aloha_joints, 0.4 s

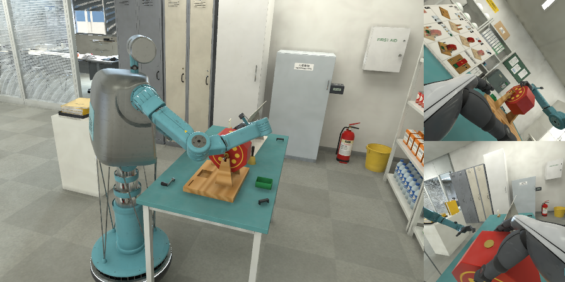R joints 43 54 -15 77 120 -95 -13, 445 -317 270, -48 63 -61, 75 66 9, 85, tips 15 -4 125, 20 96 125, 4 96 125. L joints 28 43 -63 81 0 52 129, 387 90 111, -33 -93 13, -94 32 -9, 96, tips 15 12 123, 21 -106 124, 4 -106 125. Torso joints 300. Base. Camera -250 -1443 756, 43 82 -37, 89 -45 4
[0.487, 0.757, -1.091, 1.416, -0.004, 0.900, 2.246, 1.00, 0.015, 0.012, 0.123, 0.021, -0.106, 0.124, 0.004, -0.106, 0.125, 0.757, 0.944, -0.262, 1.340, 2.089, -1.661, -0.235, 0.89, 0.015, -0.004, 0.125, 0.020, 0.096, 0.125, 0.004, 0.096, 0.125, 0.300, 0.000, 0.000, 0.000]

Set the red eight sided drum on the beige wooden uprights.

[0.486, 0.758, -1.091, 1.416, -0.003, 0.901, 2.245, 1.00, 0.015, 0.012, 0.123, 0.021, -0.106, 0.124, 0.004, -0.106, 0.125, 0.741, 0.946, -0.259, 1.336, 2.089, -1.661, -0.251, 0.73, 0.017, 0.031, 0.126, 0.020, 0.067, 0.124, 0.004, 0.078, 0.124, 0.300, 0.000, 0.000, 0.000]
